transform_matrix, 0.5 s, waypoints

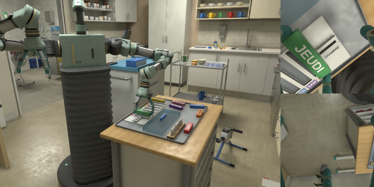R 374 -253 392, 0 0 -100, 0 100 0, 142, tips 0 -82 147, 71 41 147, -71 41 147. L 357 282 80, 19 -24 -95, 53 -79 30, 120, tips 0 66 147, 59 -35 146, -59 -35 146. Base. Camera 1453 -160 584, -88 35 -31, 37 93 0
right matrix: -1.000 0.000 -0.002 0.374 0.000 1.000 0.001 -0.253 0.002 0.001 -1.000 0.392; gripper: 0.142; thumb: 0.000 -0.082 0.147; index: 0.071 0.041 0.147; middle: -0.071 0.041 0.147
left matrix: 0.830 0.525 0.187 0.357 0.557 -0.795 -0.240 0.282 0.023 0.304 -0.952 0.080; gripper: 0.120; thumb: 0.000 0.066 0.147; index: 0.059 -0.035 0.146; middle: -0.059 -0.035 0.146
base: 0.000 0.000 0.000

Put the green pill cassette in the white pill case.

left matrix: 0.796 0.578 0.181 0.277 0.604 -0.779 -0.169 0.381 0.043 0.243 -0.969 0.075; gripper: 0.104; index: 0.054 -0.033 0.147; middle: -0.053 -0.033 0.147
